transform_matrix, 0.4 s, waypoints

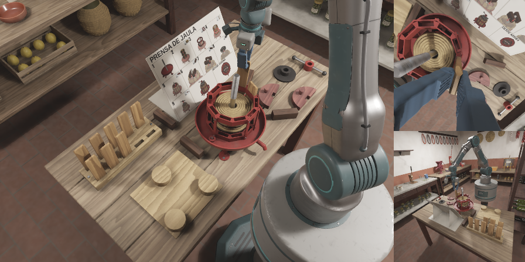R 450 -276 296, 0 0 -100, 26 -97 0, 11. Base. Camera 98 430 1029, 35 -43 -83, -79 -62 -1
matrix: 0.967 0.256 -0.003 0.450 0.256 -0.967 -0.002 -0.276 -0.003 0.001 -1.000 0.296; gripper: 0.011
base: 0.000 0.000 0.000

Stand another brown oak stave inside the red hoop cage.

matrix: 0.967 0.256 -0.001 0.451 0.256 -0.967 0.000 -0.276 -0.001 0.000 -1.000 0.253; gripper: 0.000
base: 0.000 0.001 0.000
